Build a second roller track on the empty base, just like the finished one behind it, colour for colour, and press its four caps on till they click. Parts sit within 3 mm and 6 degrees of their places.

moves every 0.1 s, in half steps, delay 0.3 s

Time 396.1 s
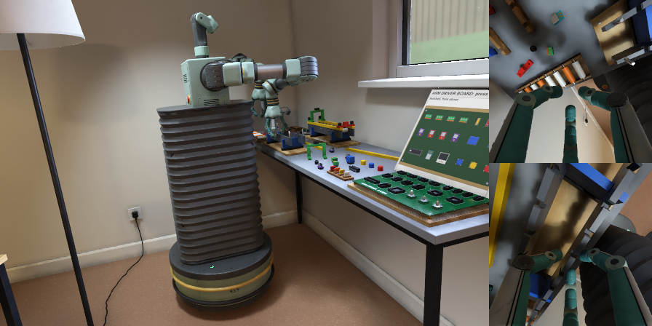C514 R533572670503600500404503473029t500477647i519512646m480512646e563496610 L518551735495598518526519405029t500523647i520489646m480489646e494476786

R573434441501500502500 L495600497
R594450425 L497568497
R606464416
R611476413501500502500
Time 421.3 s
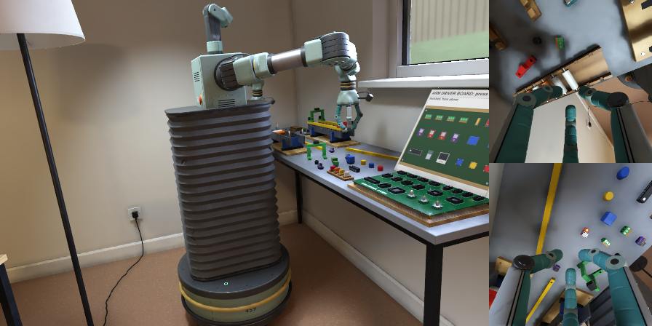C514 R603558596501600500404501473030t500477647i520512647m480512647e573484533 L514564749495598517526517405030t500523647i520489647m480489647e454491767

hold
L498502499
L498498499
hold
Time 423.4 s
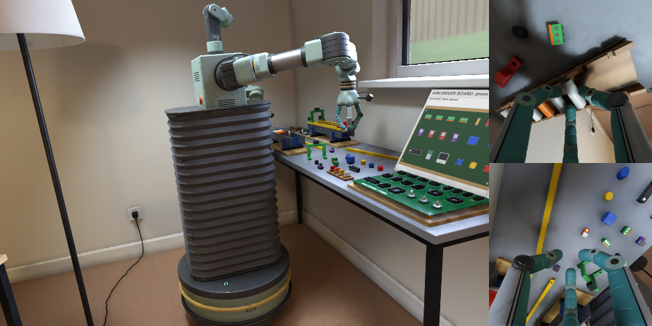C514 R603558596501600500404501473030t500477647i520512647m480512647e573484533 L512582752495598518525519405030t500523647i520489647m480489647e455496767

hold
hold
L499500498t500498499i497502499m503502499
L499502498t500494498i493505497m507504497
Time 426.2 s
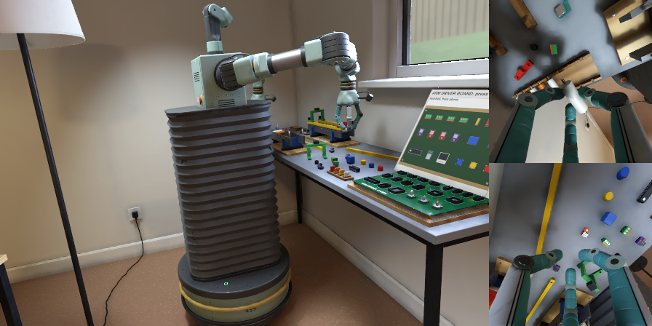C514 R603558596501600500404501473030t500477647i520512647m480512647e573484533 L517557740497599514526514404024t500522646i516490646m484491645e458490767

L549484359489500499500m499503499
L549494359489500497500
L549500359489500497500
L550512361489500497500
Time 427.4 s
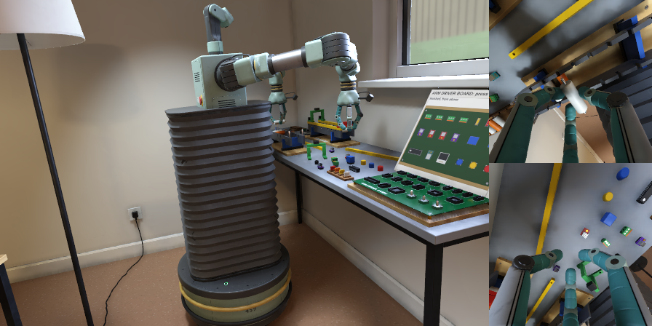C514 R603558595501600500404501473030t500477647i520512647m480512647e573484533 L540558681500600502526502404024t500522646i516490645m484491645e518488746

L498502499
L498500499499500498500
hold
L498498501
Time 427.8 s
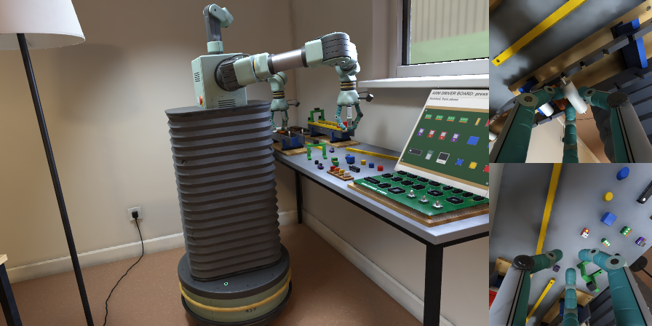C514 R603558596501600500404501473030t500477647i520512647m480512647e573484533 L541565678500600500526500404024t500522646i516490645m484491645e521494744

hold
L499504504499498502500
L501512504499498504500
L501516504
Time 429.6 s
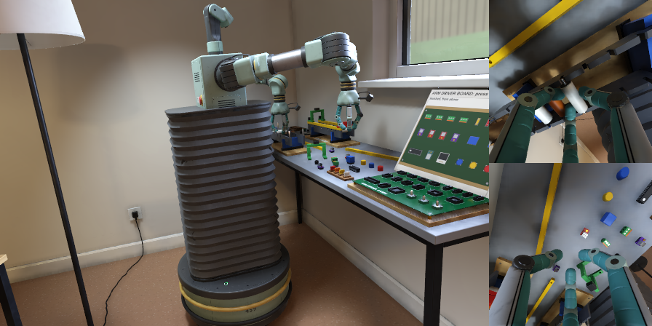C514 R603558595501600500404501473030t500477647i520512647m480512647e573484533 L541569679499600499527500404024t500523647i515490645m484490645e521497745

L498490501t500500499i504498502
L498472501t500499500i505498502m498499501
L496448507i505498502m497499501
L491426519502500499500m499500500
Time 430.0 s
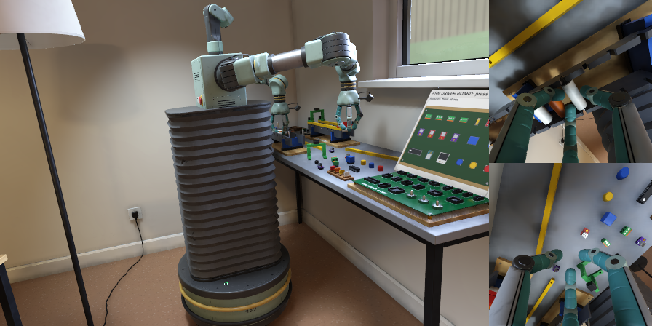C514 R603558596501600500404501473030t500477647i520512647m480512647e573484533 L541570679499600499527500404027t500526647i515490644m483490645e521497745

L481416544m498499501
L468418575504500501500i502499501
L457432602506500500500m498499501e399442562
L450450623509500502500t500501500
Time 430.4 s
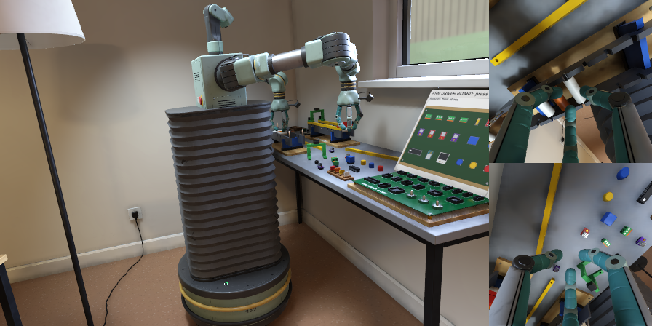C514 R603558596500600500404500473030t500477647i520512647m480512647e573484533 L541564680499600499527500404031t500525647i519488646m480489646e520493746

L446466632509500502500m499499500
L445478637509500504500i501500500
L443486637509500504500
L444492639511500503500
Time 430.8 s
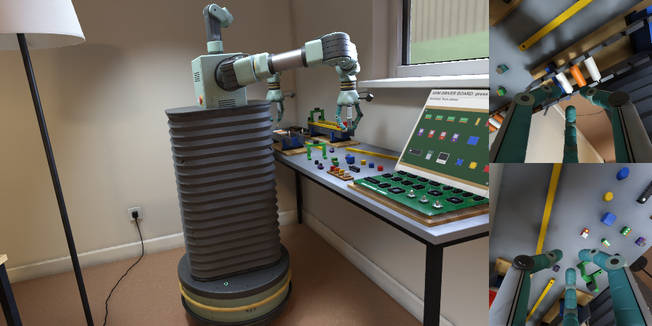C514 R603558596501600500404501473030t500477647i520512647m480512647e573484533 L536553693499600502527502404033t500525647i521488646m479488646e506484754

L444498639511500501500
L445504637511500501500
L445512637511500501500
L445518637511500501500
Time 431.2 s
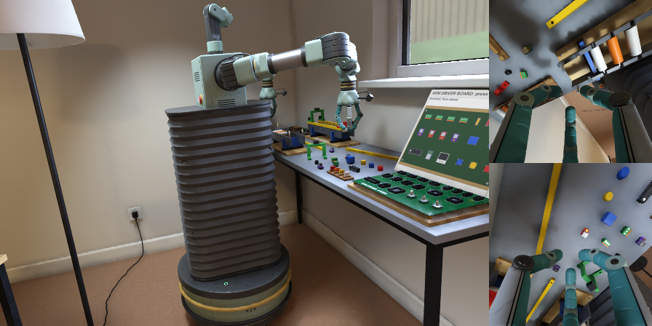C514 R603558596501600500404501473030t500477647i520512647m480512647e573484533 L528551714498600507527507404035t500526647i522488647m478487646e484483763

L445530635511500503500
L447542630511500503500
L451560619511500503500
L455582605
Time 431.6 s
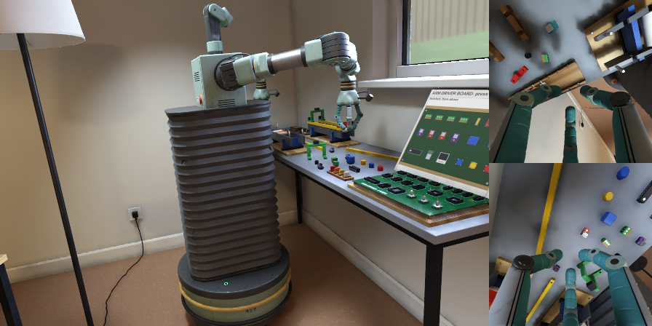C514 R603558596501600500404501473030t500477647i520512647m480512647e573484533 L520552735497599511527512404035t500526647i522488647m478487646e463487767

L466594581509500502500
L475600554
L487582528
L493554512
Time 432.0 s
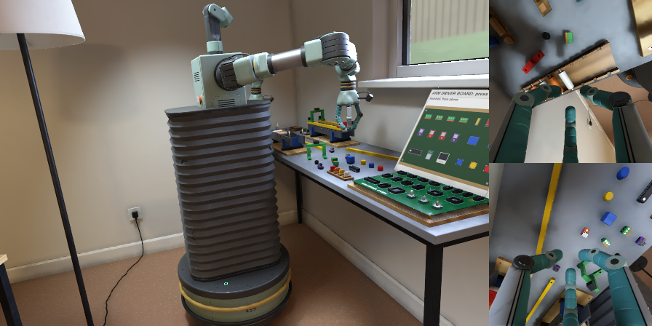C514 R603558596501600500404501473030t500477647i520512647m480512647e573484533 L512560754496599516527516405035t500526647i522488647m478487646e448493766

hold
hold
hold
hold
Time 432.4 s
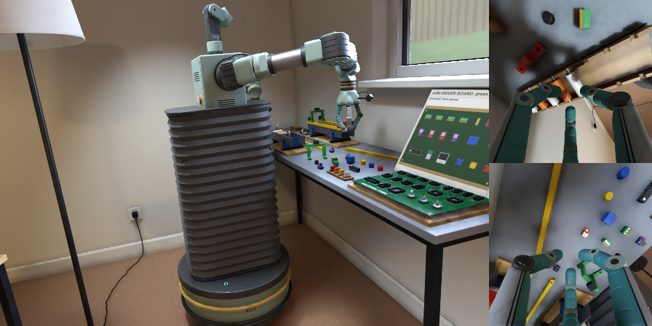C514 R603558596501600500404500473030t500477647i520512647m480512647e573484533 L510574761495598518527519406035t500526647i522488647m478487646e447496766

L498510494499502498500t500497500i498501500m502501500
L498524494499504498500t500496499i496502499m504502499
L498538492t500498500i498501500m502501500
L499544496t500497499i497502499m503502499
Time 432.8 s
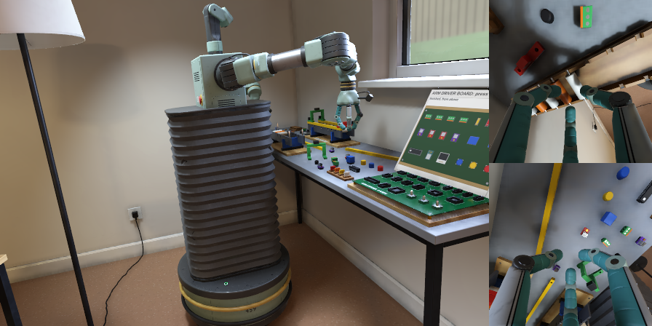C514 R603558596501600500404501473030t500477647i520512647m480512647e573484533 L510575762495598519527519406035t500526647i522488647m478487646e447496766

L499534496t500500501i500500501m500500501
hold
Lt500501500
Li501500500m499500500
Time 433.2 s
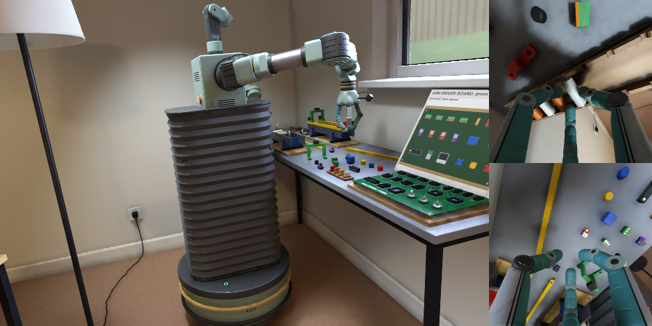C514 R603558596501600500404501473030t500477647i520512647m480512647e573484533 L510581761496598518525519405027t500522646i519489646m481489646e448496766

hold
hold
L499500498t500496500i497503500m500501500
L497500497t500497499i496503498m504503498
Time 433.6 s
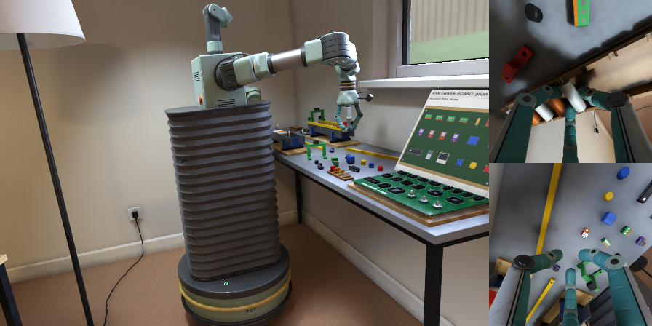C514 R603558596501600500404501473030t500477647i520512647m480512647e573484533 L510583761496598518525519405029t500523646i519488647m481488647e449497766

L497502497t500495498i492506496m508505496
Lt500493496i489508494m511507494
Lt500493497i491507496m509507496
Lt500492497i494507497m505507498
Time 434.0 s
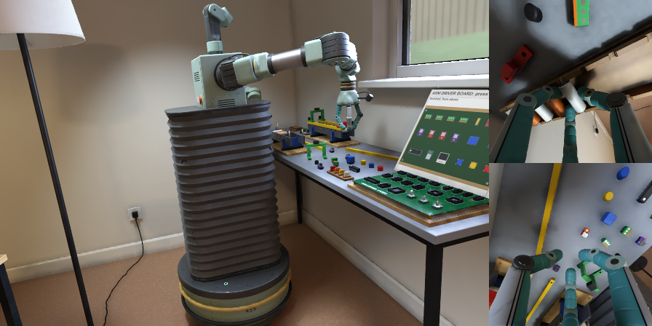C514 R603558596501600500404501473030t500477647i520512647m480512647e573484533 L510583761496598518525519405027t500521646i518488646m482489646e449497766

Li498507498m502506499
L499498498i498508498m502507498
hold
hold
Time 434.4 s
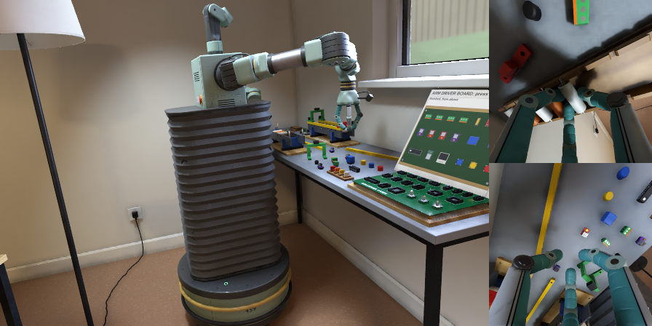C514 R603558596501600500404501473030t500477647i520512647m480512647e573484533 L509584761496598518525519405020t500520646i513489645m487489644e449497766

L499482496t500493497i499508498m501507498
L499464496t500494498i500507499m499506500
L500434492498500499500t500495498i501506499m498506500
L502408485i502505500m498505500
L510388468498500499500i503504500m498504500
L517380448496500499500
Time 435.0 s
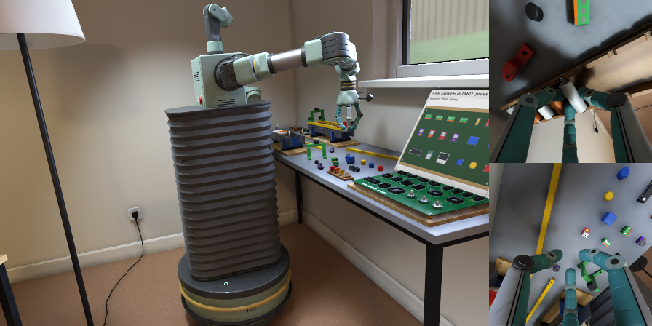C514 R603558596501600500404500473030t500477647i520512647m480512647e573484533 L509581761496598518525519405021t500522646i513490645m486491645e449497766

L528386420496500499500t500494498m498503500
L535400398494500500500
L542418379494500500500i502503500e593458506
L546434370492498500500e613454503
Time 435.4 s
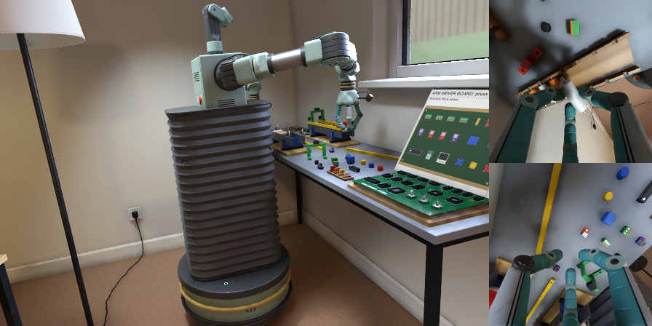C514 R602558596501600500404501473030t500477647i520512647m480512647e573484533 L511566756497599516525517405022t500522647i514491645m486491645e446495766

L549450363491498498500e624452498
L548462359491498498500
L548474355491500498500
L548482353491500498500
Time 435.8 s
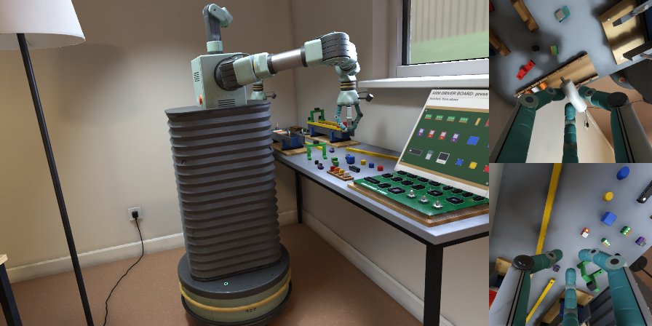C514 R603558596501600500404500473030t500477647i520512647m480512647e573484533 L518554739498599513526513404022t500523647i514491645m486491645e457490767

L550490352491500498500
L550494352491500498500
L550500352491500498500
L550506352489500499500
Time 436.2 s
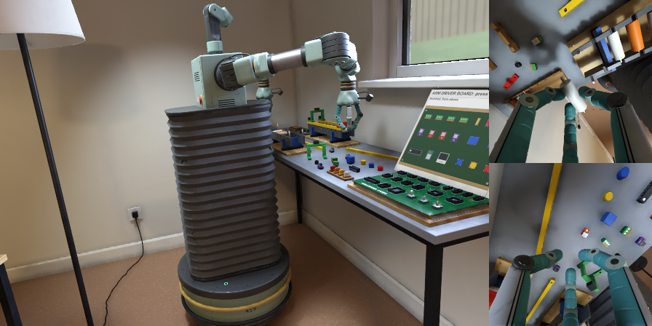C514 R603558596501600500404501473030t500477647i520512647m480512647e573484533 L526550717499600509526509404022t500523647i514491645m486491645e478484765

L550514354491500496500
L549524357491498496500
L545542364e629534408
L540560378493500498500
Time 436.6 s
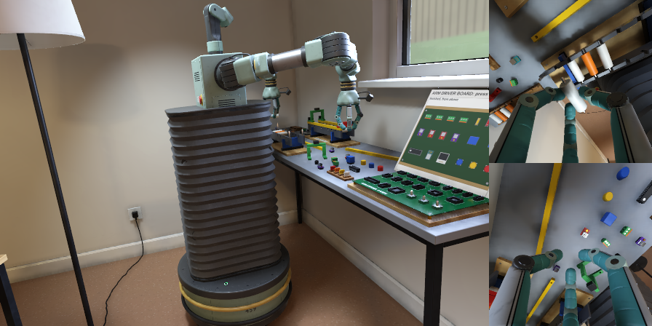C514 R603558596501600500404500473030t500477647i520512647m480512647e573484533 L534550695499600505526505404022t500523647i514491645m486491645e502483756

L530572409
L518572442496500499500
L507552471
L501530489
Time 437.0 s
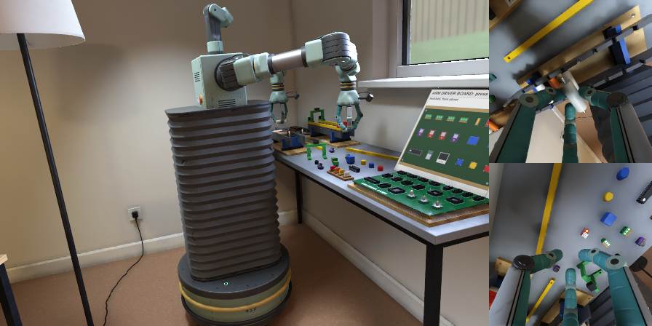C514 R603558595501600500404501473030t500477647i520512647m480512647e573484533 L541557675500600502527502404022t500523647i514491645m486491645e523488743

L499512498498500499500
hold
hold
hold
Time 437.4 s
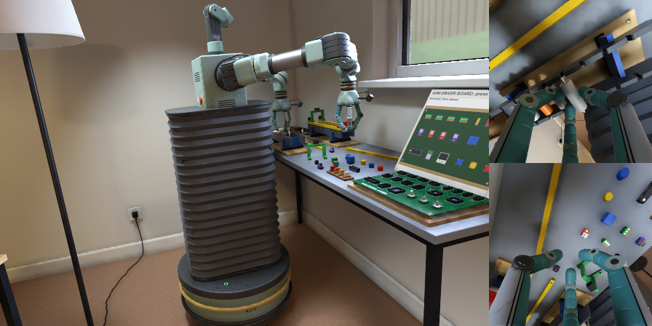C514 R603558596501600500404501473030t500477647i520512647m480512647e573484533 L543565669501600501527501404022t500523647i514491645m486491645e529495737

hold
hold
L496498501
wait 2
L497504505
L496510507500502500500
L498514507
L497518505
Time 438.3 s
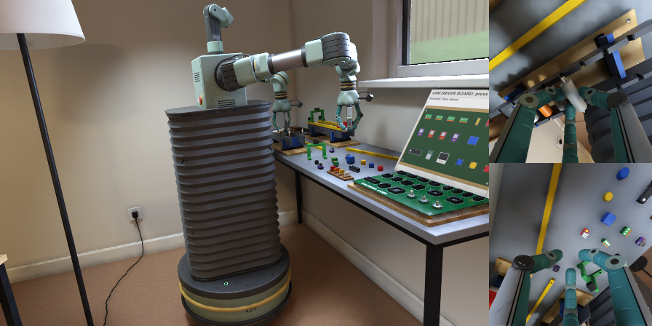C514 R603558595501600500404501473030t500477647i520512647m480512647e573484533 L543565669501600500527500404022t500523647i514491645m486491645e528496737

L498518501
L498518501
L498512499
hold
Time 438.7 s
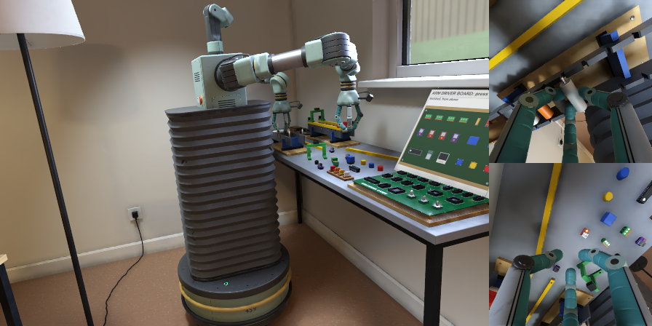C514 R603558596501600500404501473030t500477647i520512647m480512647e573484533 L543567670501600500526500403022t500523647i514491645m486491645e528497738

hold
hold
Lt500497499i501501500m498501500
Lt500499500i499500500m499500500
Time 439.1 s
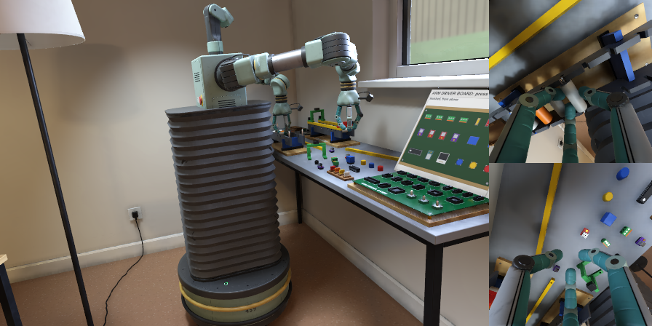C514 R603558595501600500404501473030t500477647i520512647m480512647e573484533 L543570670501600500526500403022t500523647i514491645m486491645e528498737

Lt500502500i501499500m498499500
Lt500503499i503499500m497499500
Lt500503499i504499500m496498500
L498500501m496498501
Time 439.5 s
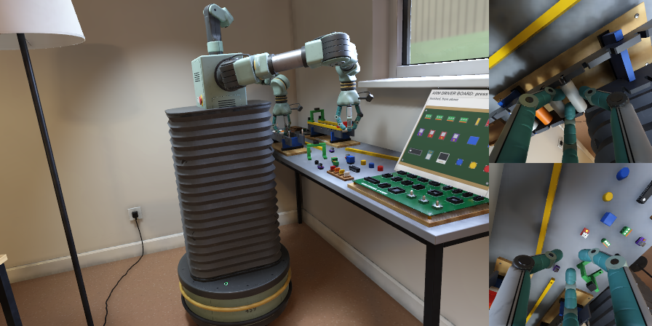C514 R603558595501600500404501473030t500477647i520512647m480512647e573484533 L543570670500600500526500403022t500524647i514490645m487491644e528498737

Lt500500501m496498502
Li503499501m495498502
L496490501t500499500i503498501m494498502
L496472501i504498501
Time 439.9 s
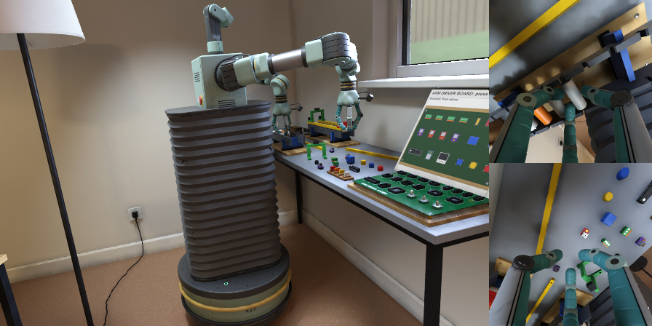C514 R603558595501600500404501473030t500477647i520512647m480512647e573484533 L543570670501600500526500403026t500527646i516490645m486490643e528499737

L492448510m494498502
L488424526502500499500i501500500
L479416555i501500501
L467422587504500501500i502500501
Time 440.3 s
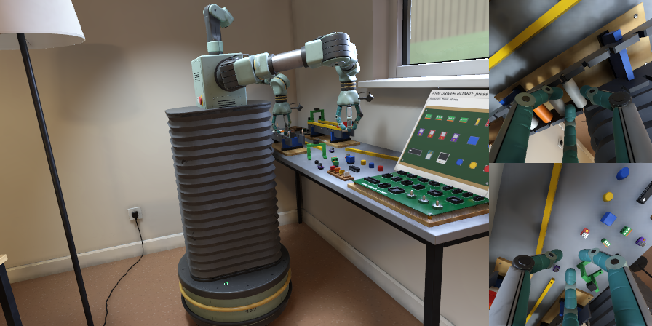C514 R603558595500600500404500473030t500477647i520512647m480512647e573484533 L542568670500600500526500403030t500526647i519488645m482489645e528498737

L458436615505500503500i502499501m499499501
L450452631507500502500m498499501
L446466640507500502500
L445476643509500502500i501500500
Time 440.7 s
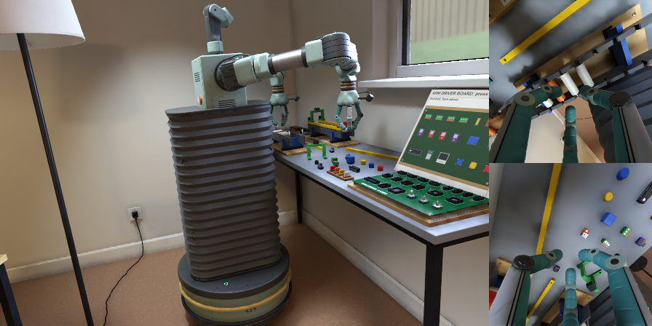C514 R603558595500600500404501473030t500477647i520512647m480512647e573484533 L540557679501600502526501403033t500526647i520488646m480488646e522490743

L445484643509500502500
L445490643509500504500
L445496645509500504500
L445500645509498504500
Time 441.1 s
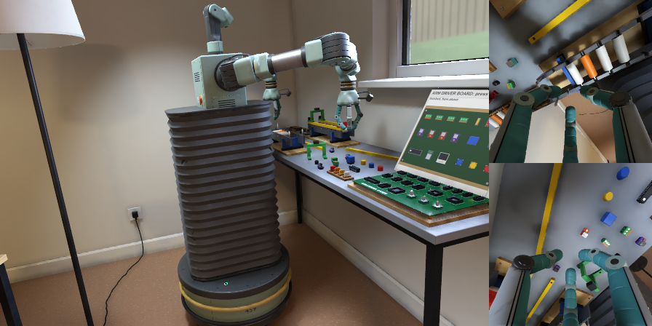C514 R603558596501600500404501473030t500477647i520512647m480512647e573484533 L532552700500600505526505404035t500526647i521487646m478487646e502484756

L445504645509498502500
L445508645509500502500
L447512642509500502500
L447518642509500504500
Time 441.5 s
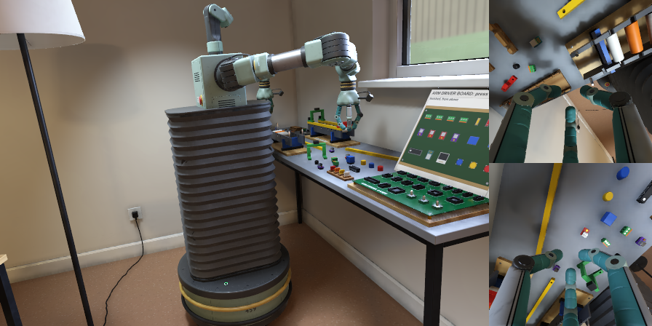C514 R603558596501600500404501473030t500477647i520512647m480512647e573484533 L524551722498600509526509404035t500526647i522488646m478487646e478485765

L446528640509500504500
L448538638511500503500
L449556629
L455576618509500502500
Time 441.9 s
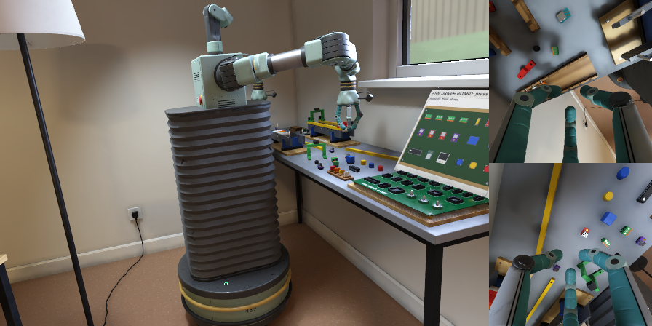C514 R603558596501600500404501473030t500477647i520512647m480512647e573484533 L516553744497599513526513404035t500526647i522488646m478487646e457490767

L463592595
L473598563506500500500
L484584535
L491554515
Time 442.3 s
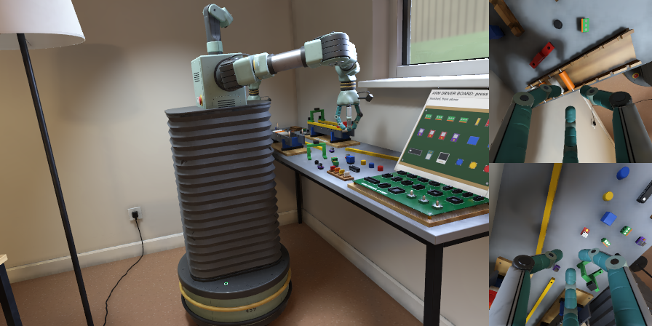C514 R603558596501600500404501473030t500477647i520512647m480512647e573484533 L509562764496599516526517405035t500526647i522488646m478487646e444495765

hold
hold
hold
hold
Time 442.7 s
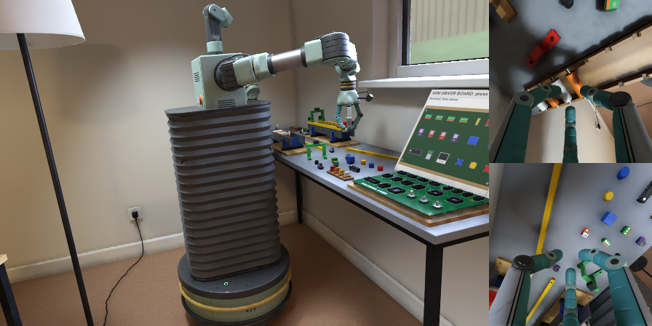C514 R603558596501600500404500473030t500477647i520512647m480512647e573484533 L507575770495598518526519405035t500526647i522488646m478487647e442497765

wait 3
L501496496
hold
hold
L499496496
hold
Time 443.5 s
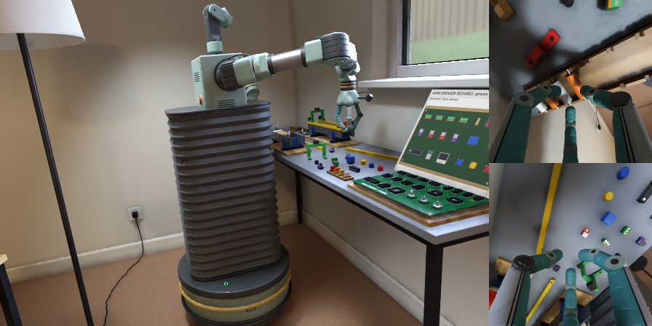C514 R603558596501600500404501473030t500477647i520512647m480512647e573484533 L507576770496598519526519405035t500526647i522488646m478487647e442497765

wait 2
L499508496t500498499i498501499m502501499
L501522496500502500500t500495498i495503498m506503498
L500538494t500499500i499500500m501501500
L499544496t500497500i496502499m504502499
L499534496t500500501i501500501m499500501
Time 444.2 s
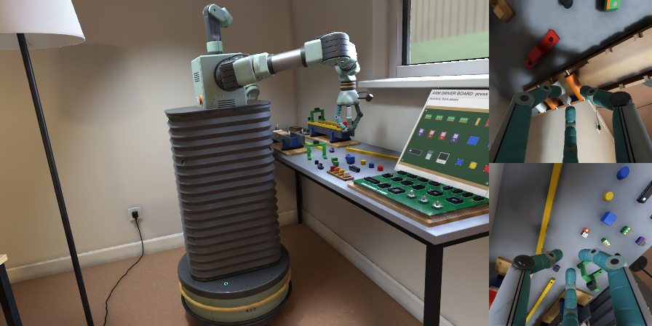C514 R603558596501600500404501473030t500477647i520512647m480512647e573484533 L507576770496598519526519405033t500525646i521488646m479488646e442497765

Lt500499500i498501500m502501500
Lt500501501i502499501m498499501
hold
Li502500501
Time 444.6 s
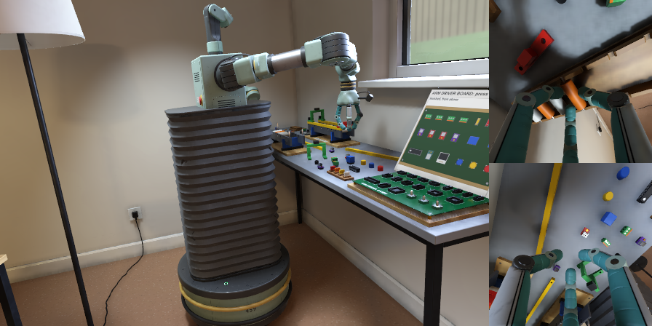C514 R603558596501600500404500473030t500477647i520512647m480512647e573484533 L507582770496598519525519405027t500522646i519489646m482489646e445497765

L499498498m498500501
hold
hold
hold
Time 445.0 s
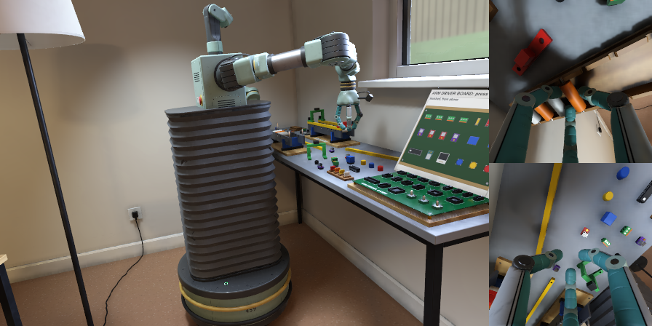C514 R603558596501600500404501473030t500477647i520512647m480512647e573484533 L507583770496598519525519405030t500523647i520488646m481488646e445497765

hold
L499498498t500499500i499501500m501501500
L499500498t500495498i495504498m506504497
L499502498t500492497i491506496m510506495
Lt500491497i489507495m511507495
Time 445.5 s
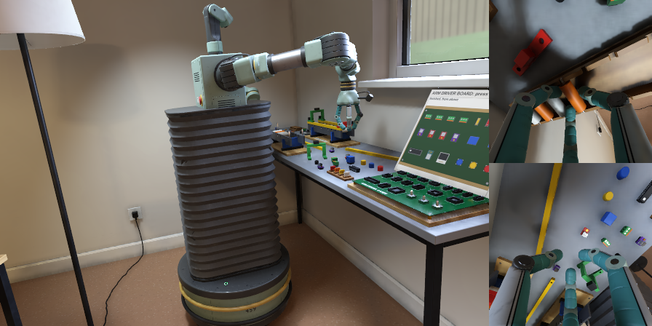C514 R603558596501600500404501473030t500477647i520512647m480512647e573484533 L507583770496598519525519405031t500523647i520488647m480488647e445497765

Lt500492497i492507496
Lt500491497m505507498
Lt500491496i498507498m502507498
hold
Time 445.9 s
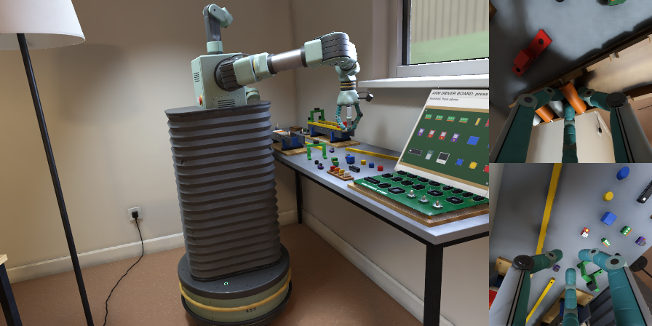C514 R603558596501600500404501473030t500477647i520512647m480512647e573484533 L507584770496598519525519405021t500520646i514489645m487489644e445497766

Li498508498
hold
Lm501508498
hold
L497496497t500492497i500508499m500508499
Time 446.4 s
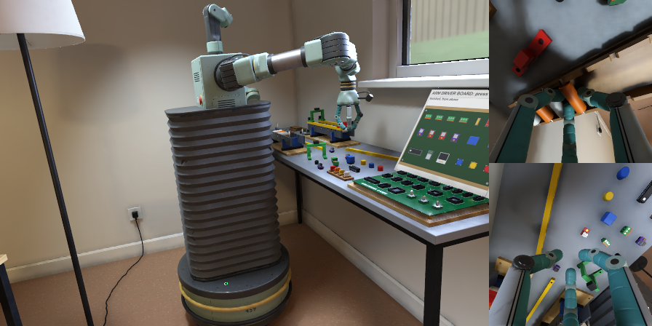C514 R603558596501600500404501473030t500477647i520512647m480512647e573484533 L507584770496598519525519405020t500520646i513489645m487490645e445497766

L499482496t500493497i501507499m498507499
L499462496t500494498i502506500m497506500
L502430491498500501500i503506500m497505500
L506404482i503505500
L512388460498500499500t500493497
L520382435496500499500i503504500m497503500
L529390407496500499500t500494497
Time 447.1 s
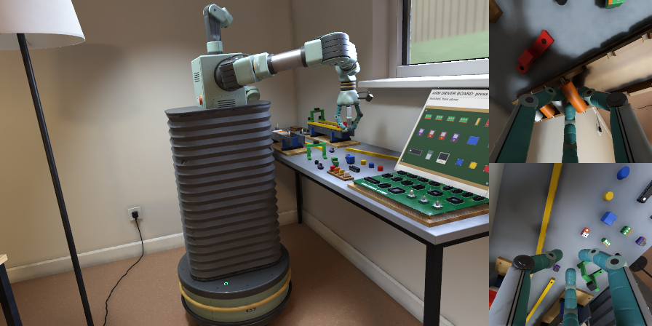C514 R603558596501600500404500473030t500477647i520512647m480512647e573484533 L507580769496598518525519405021t500522647i514490645m486491645e444497765

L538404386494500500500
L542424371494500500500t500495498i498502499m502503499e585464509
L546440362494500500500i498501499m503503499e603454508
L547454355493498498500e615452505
